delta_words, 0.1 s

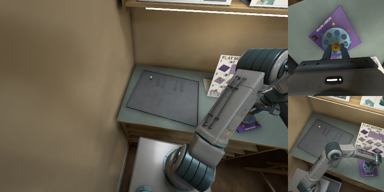R 652 601 323, 0 100 0, -94 -1 34, 29. Base. Camera 682, 0 80 60, 100 0 0

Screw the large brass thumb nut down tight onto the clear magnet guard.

R down 1 near 1 tipnear 1 cw 27 close 5 B500500500
